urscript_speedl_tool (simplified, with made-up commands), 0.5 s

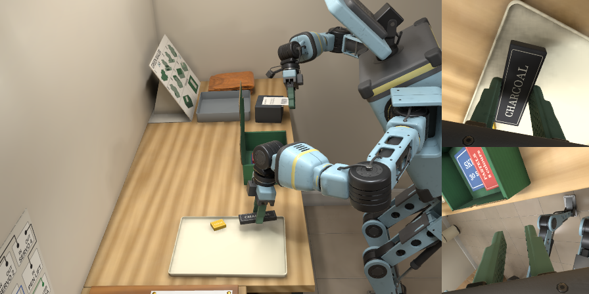R 213 815 1710, -4 78 -62, 21 61 76, 24. L 49 920 1186, -18 98 -1, 12 1 -99, 33. Base. Camera 970, -3 50 87, 100 7 0

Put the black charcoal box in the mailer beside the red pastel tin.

right: speedl(in_tool([0.000, 0.000, 0.000, 0.00, 0.00, 0.00]), a=5)
right: rq_move(200)
left: speedl(in_tool([0.071, -0.167, -0.128, 0.03, 0.01, 0.19]), a=5)
left: rq_move(201)
set_base([0.000, 0.000, 0.000])
